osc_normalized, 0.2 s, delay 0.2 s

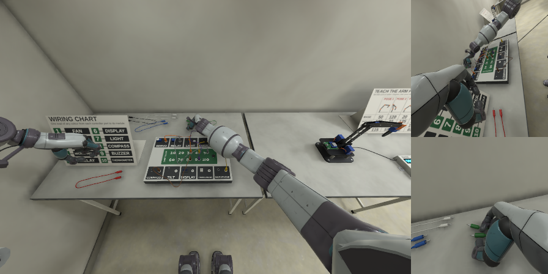R 852 120 -1, 23 62 -75, 93 -36 0, 9, tips 26 37 133, 26 78 135, 8 55 93. L 430 499 231, 0 0 -100, -58 82 0, 6, tips 24 -40 133, 26 -77 135, 9 -54 92. Base. Head 0 51. Camera 128 -1 741, 63 0 -77, 0 -100 0

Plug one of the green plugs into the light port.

[0.000, 0.000, 0.000, 0.000, 0.000, 0.000, 0.93, 0.023, 0.023, -0.005, 0.003, -0.039, -0.002, 0.007, -0.001, -0.002, 0.000, 0.000, 0.000, 0.000, 0.000, 0.000, 0.91, 0.000, 0.000, 0.000, 0.000, 0.000, 0.000, 0.000, 0.000, 0.000, 0.000, 0.000, 0.000, 0.000, 0.000]
